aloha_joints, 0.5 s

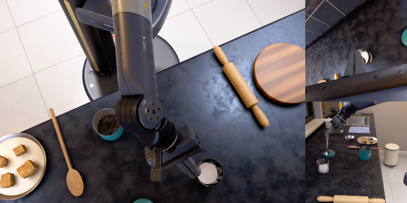R joints 66 37 73 -135 -46 -39, 410 -511 230, 66 -24 -72, -65 -66 -37, 1. Torso joints 530. Camera 334 -581 899, -10 28 -95, 94 34 0
[1.152, 0.646, 1.274, -2.362, -0.794, -0.677, 0.01, 0.530]

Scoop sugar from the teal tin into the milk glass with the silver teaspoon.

[1.324, 0.405, 1.590, -2.344, -0.676, -0.681, 0.00, 0.530]
